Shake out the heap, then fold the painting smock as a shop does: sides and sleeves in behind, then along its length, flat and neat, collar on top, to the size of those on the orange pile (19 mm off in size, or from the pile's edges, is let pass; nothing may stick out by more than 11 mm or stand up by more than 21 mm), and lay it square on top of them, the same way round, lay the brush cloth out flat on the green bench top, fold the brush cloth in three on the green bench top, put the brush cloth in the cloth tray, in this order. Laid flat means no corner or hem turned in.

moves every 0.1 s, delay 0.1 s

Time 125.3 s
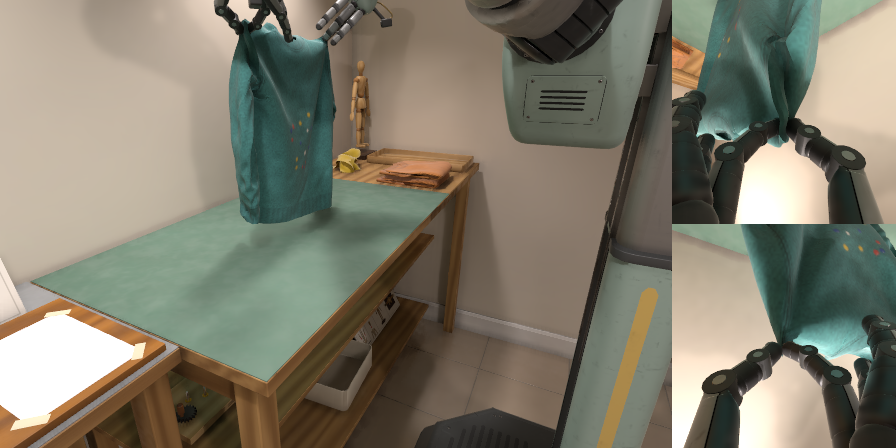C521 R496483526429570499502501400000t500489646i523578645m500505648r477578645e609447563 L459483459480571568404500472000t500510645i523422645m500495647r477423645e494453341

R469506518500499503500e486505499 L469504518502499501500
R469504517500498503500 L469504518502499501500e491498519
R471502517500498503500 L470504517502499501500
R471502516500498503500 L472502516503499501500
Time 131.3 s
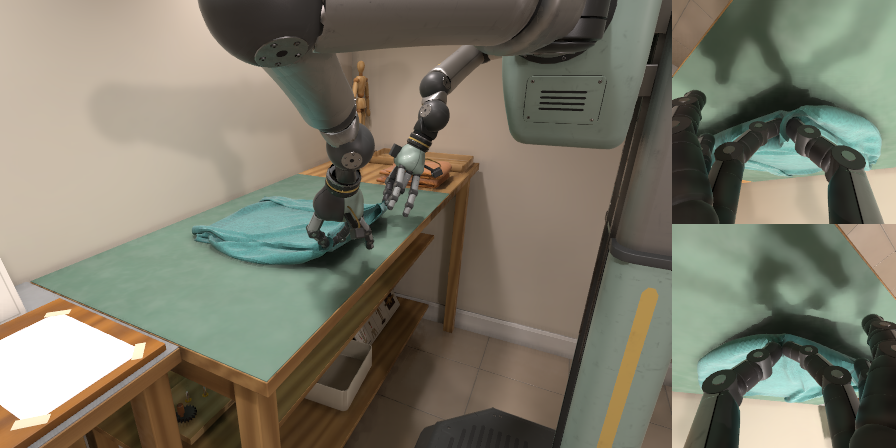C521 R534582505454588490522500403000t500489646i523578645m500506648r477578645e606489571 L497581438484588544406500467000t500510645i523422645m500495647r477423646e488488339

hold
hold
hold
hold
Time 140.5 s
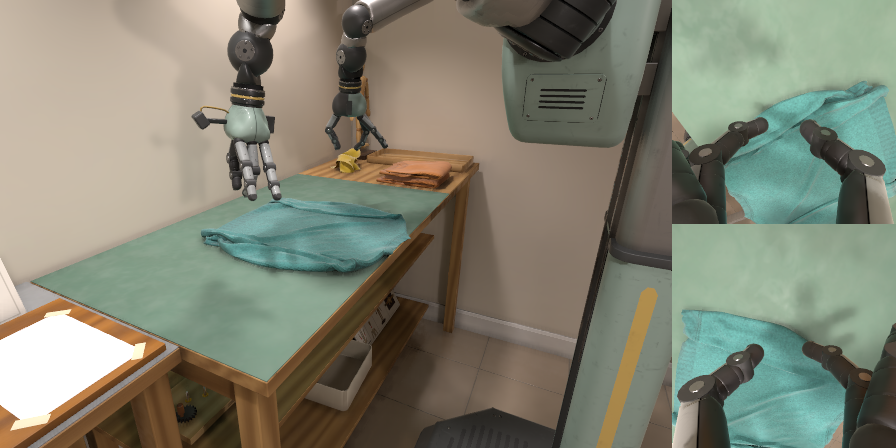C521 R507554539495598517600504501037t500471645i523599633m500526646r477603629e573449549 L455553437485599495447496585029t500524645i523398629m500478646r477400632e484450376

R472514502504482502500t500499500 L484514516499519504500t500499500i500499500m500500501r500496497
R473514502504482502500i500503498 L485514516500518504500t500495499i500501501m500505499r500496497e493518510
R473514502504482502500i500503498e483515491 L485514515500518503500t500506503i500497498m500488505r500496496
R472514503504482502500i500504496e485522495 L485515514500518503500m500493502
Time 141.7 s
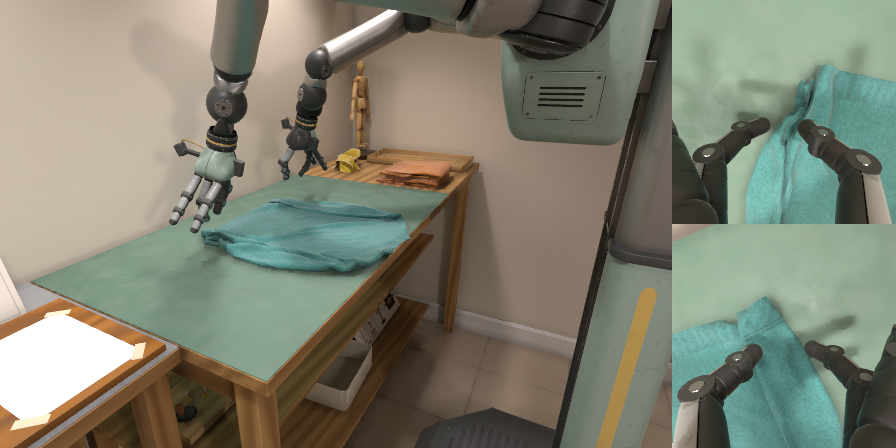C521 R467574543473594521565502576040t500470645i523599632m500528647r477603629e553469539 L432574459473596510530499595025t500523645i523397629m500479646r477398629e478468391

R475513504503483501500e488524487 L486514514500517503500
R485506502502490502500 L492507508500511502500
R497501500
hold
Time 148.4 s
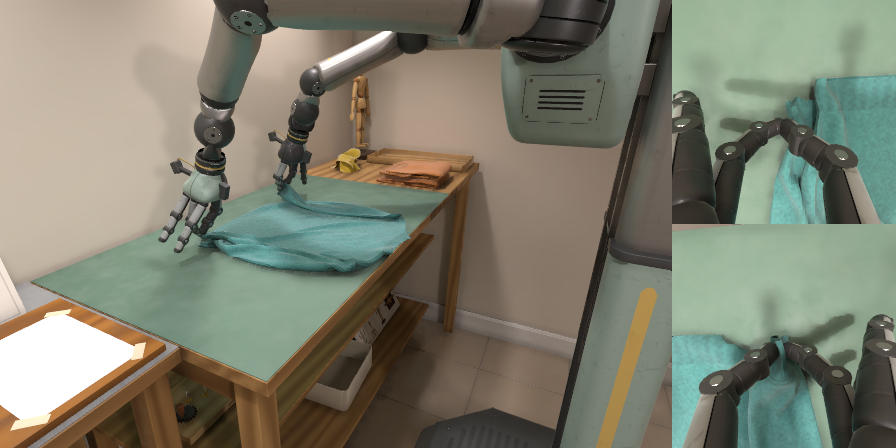C521 R460583547467593518548500588000t500487646i523584643m500505648r477584643e551481538 L426583460472595515548500588000t500503644i523415643m500495647r477414642e477478391

R505495501 L501495496i500489492r500492494
R502498500 Lt500502500i500486490r500490493
Lt500488493m500522488
Lt500479488i500494495m500533479r500500499
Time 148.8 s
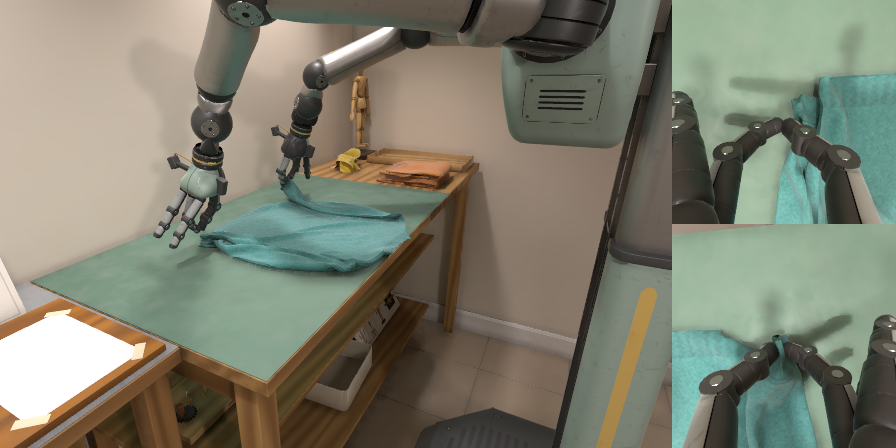C521 R462579548467593518548500588000t500487646i523587641m500505648r477586642e553479540 L425580458473595515548500588000t500506645i523409639m500493648r477408638e477476389

Lt500477486i500501500m500536475r500502501
Lt500476485i500504503m500537473r500505503
R502498500 Lt500478487i500507505m500536475r500507504
Lt500477486i500507504m500537473r500507504
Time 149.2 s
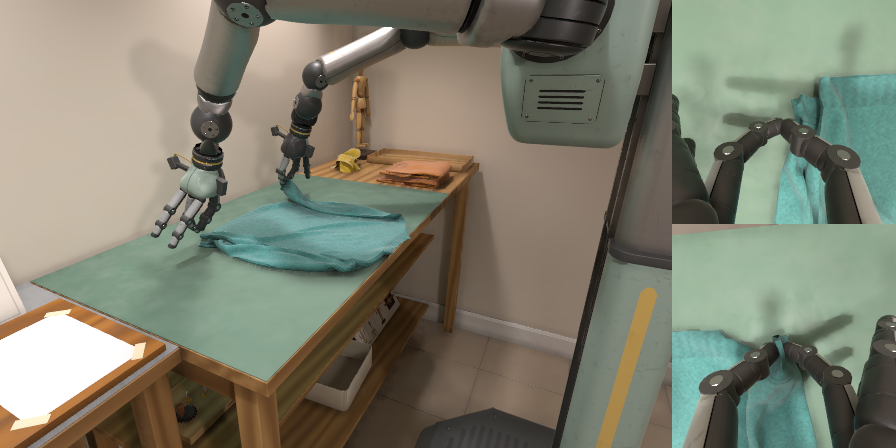C521 R462579548467593518548500588000t500487646i523588641m500505648r477587641e553479540 L425581458473595515548500588000t500504644i523405636m500495647r477408637e477476389

Li500506504r500507504
Li500506503m500537474r500505503
Li500506504r500505503
Lt500478487i500505503
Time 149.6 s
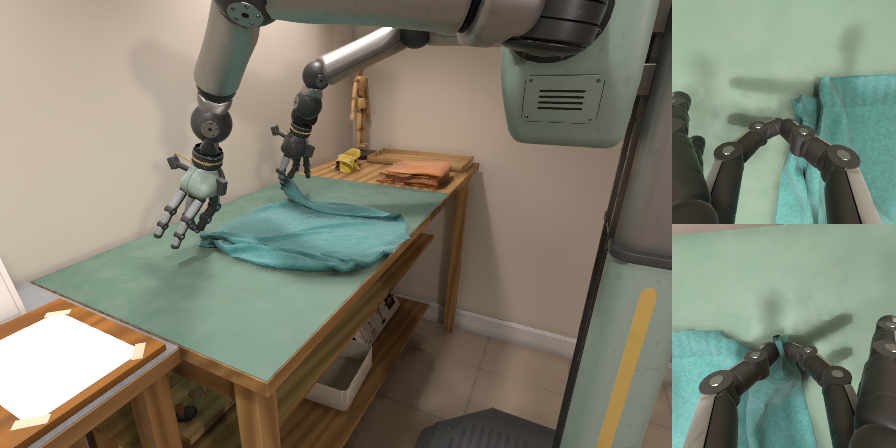C521 R462579548467593518548500588000t500487646i523588641m500505648r477587641e553478540 L425581458473595515548500588000t500504644i523413640m500494647r477416642e477476389

Li500504502
Li500501500m500536475
Li500501500
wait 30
L502499502t500479487m500535475r500499499
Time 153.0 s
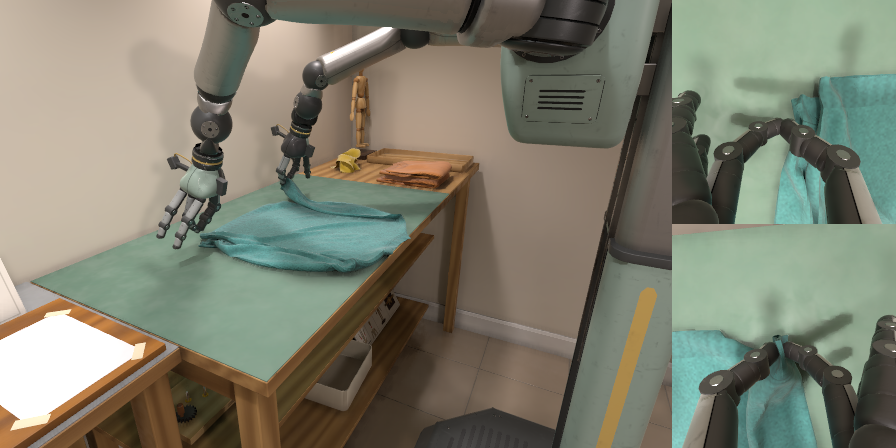C521 R462579548467593518548500588000t500487646i523588641m500505648r477587641e553478540 L425581458473595515548500588000t500504644i523418643m500494647r477419644e477476389

L503500504t500490493i500494497m500523485r500493496
L503501505t500509499i500487492m500499496r500485491
L502502504t500520501i500487492m500483499r500485491
L502502504t500520502i500487491m500482501r500487491
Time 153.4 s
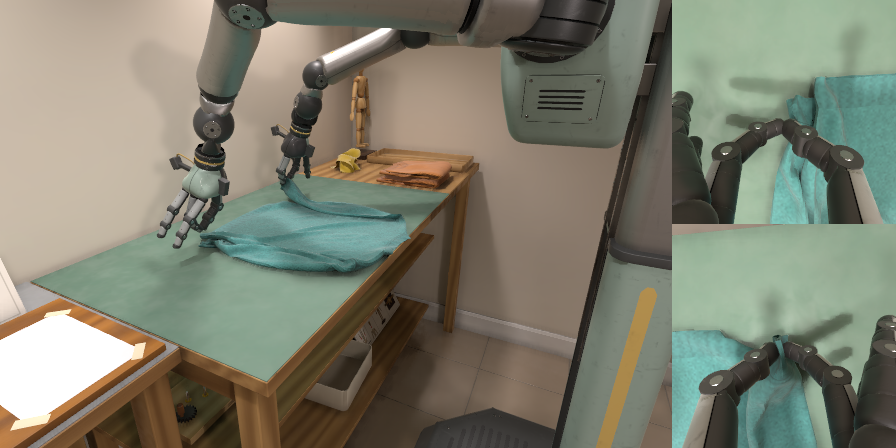C521 R462579548467593518548500588000t500487646i523588641m500505648r477587641e553478540 L426581459473595515548500588000t500508643i523411639m500494645r477409638e477477390

L502501504i500490492m500484502r500491492
L502500505i500492494
L502501505r500496497
L502501505
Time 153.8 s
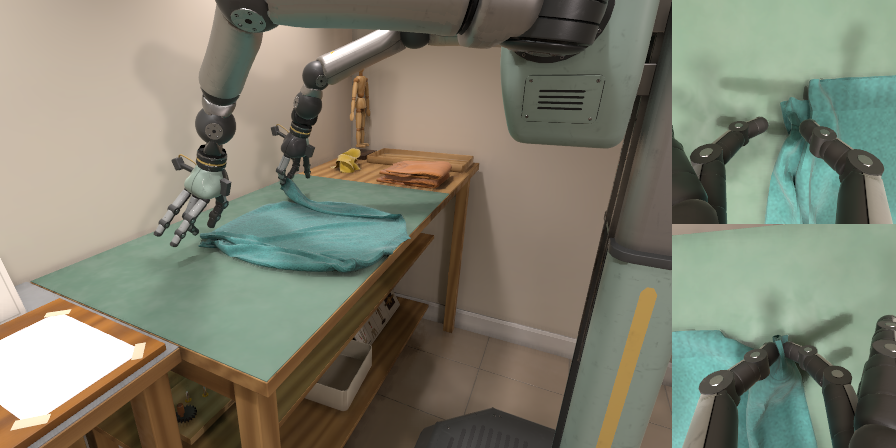C521 R462579548467593518548500588000t500487646i523588641m500505648r477587641e553478540 L426582462473595515548500588030t500525645i523398630m500477647r477399630e478477392

L502502504
L502506503
L502511501
L501512500
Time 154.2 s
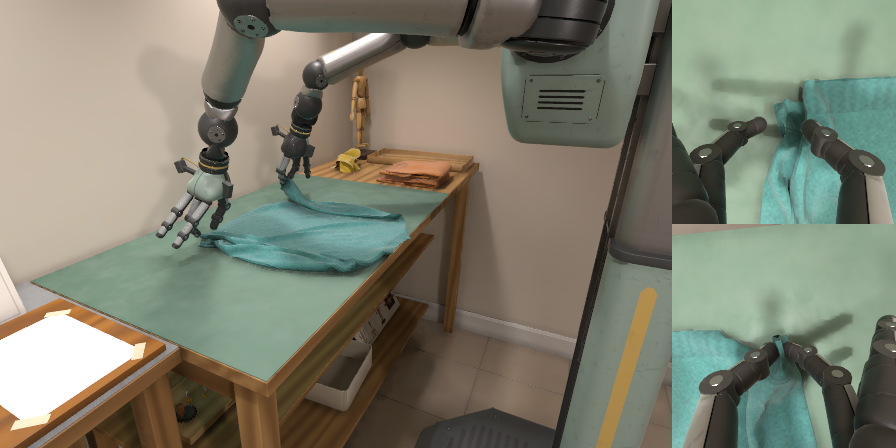C521 R462579548467593518548500588000t500487646i523588641m500505648r477587641e553478540 L427584463473595515548500588032t500526645i523397629m500476647r477397629e478479394

L501512500
L501512500
L501511500
L501506500
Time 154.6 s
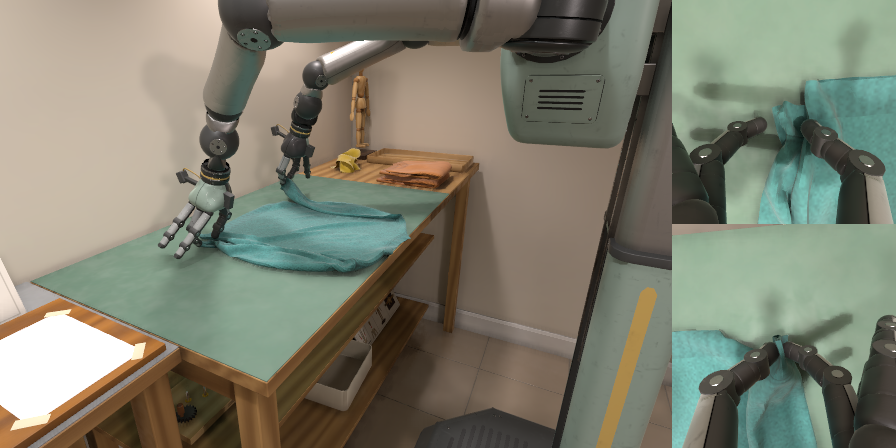C521 R462579548467593518548500588000t500487646i523588641m500505648r477587641e553478540 L426590463473595515548500588032t500526645i523397629m500476647r477397629e478483396

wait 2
Lt500497500m500502500
Lt500494500m500505500
hold
Lt500494500m500505500
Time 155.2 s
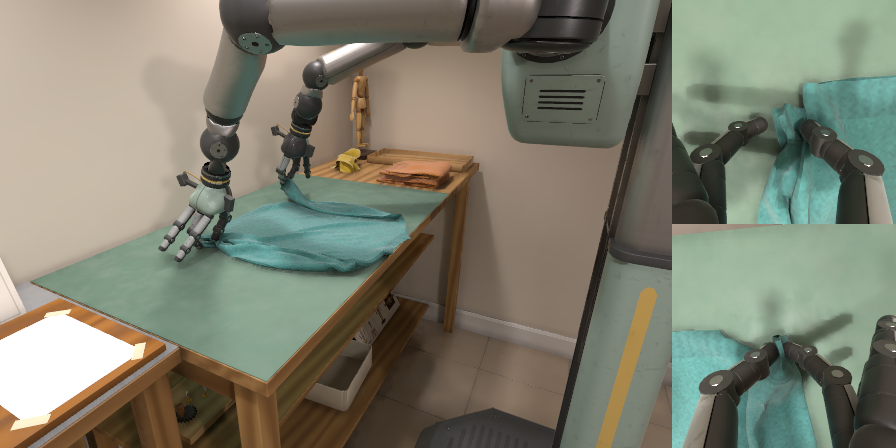C521 R462579548467593518548500588000t500487646i523588641m500505648r477587641e553478540 L426591464473595515548500588029t500524645i523397629m500478647r477397629e478484396

L501500499t500494500m500505500
Lt500494500m500505500
Lt500494500m500505500
Lt500494500m500505500
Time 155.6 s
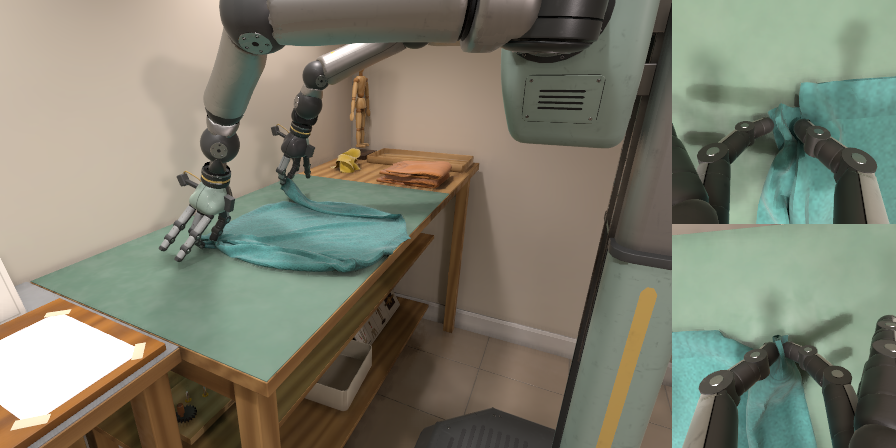C521 R462579548467593518548500588000t500487646i523588641m500505648r477587641e553478540 L427591464473595515548500588017t500518645i523397629m500483647r477397629e478484396

Lt500494500m500505500
L501500499t500494500m500505500
Lt500494500m500505500
Lt500494500m500505500
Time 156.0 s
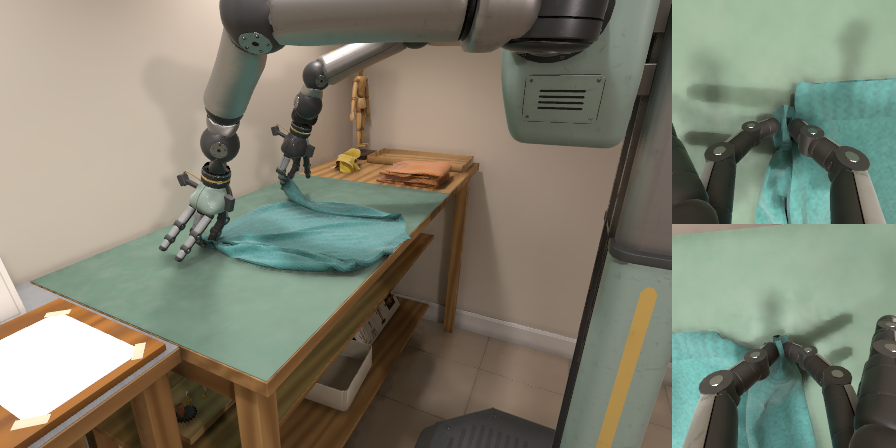C521 R462579548467593518548500588000t500487646i523588641m500505648r477587641e553478540 L427591464473595515548500588006t500512646i523397629m500489647r477397629e478484396

Lt500493500m500506500
Lt500493499m500506499
Lt500498499m500507499
Lt500490496m500513495
Lt500479489i500503503m500529484r500503503
Lt500469481i500506505m500541470r500506505
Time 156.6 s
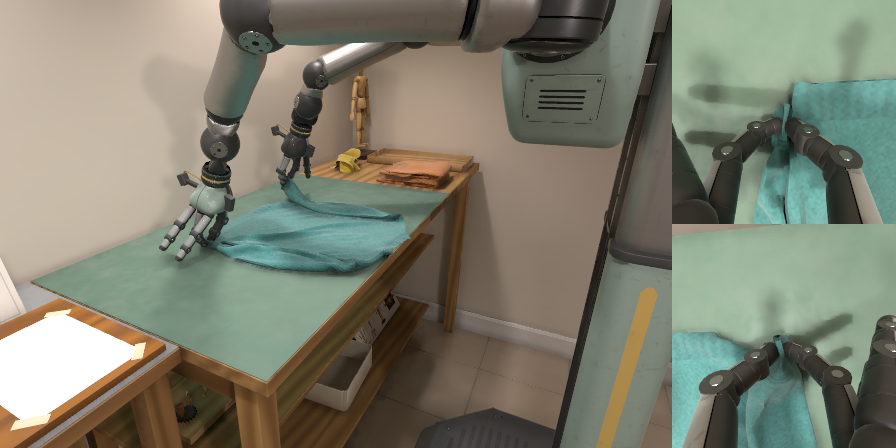C521 R462579548467593518548500588000t500487646i523588641m500505648r477587641e553478540 L427591464473595515548500588000t500510647i523397629m500492648r477397629e478484396

Lt500467479i500506505m500544466r500507506
Li500506505r500506505
Li500506505r500506505
Li500506505r500507505
